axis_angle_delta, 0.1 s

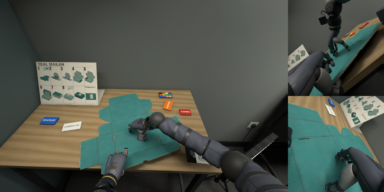R 559 48 877, 1 1 -100, 57 82 1, 81, tips 15 -1 124, 21 94 125, 4 97 125, -12 95 122, -27 93 108. L 406 98 892, 47 -8 -88, -87 14 -48, 25, tips 16 -19 107, 17 -73 107, 6 -44 74, -10 -40 66, -22 -39 60. Base. Camera 133 2 1522, 77 2 -64, 3 -100 0

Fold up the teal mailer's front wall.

right position: -0.1 -0.1 -0.9; rotation: -0.50 0.86 -0.09 0.6; gripper: 8.0; thumb: 0.0 0.2 0.1; middle: 0.0 0.2 0.1; ring: 0.0 0.0 0.0; little: 0.0 0.3 -0.1
left position: 0.8 0.3 1.5; rotation: 0.07 1.00 0.04 0.8; gripper: 2.3; thumb: 0.0 -0.2 -0.1; index: -0.1 0.0 0.0; middle: 0.0 0.0 0.0; ring: 0.0 0.0 0.0; little: 0.0 0.0 0.0
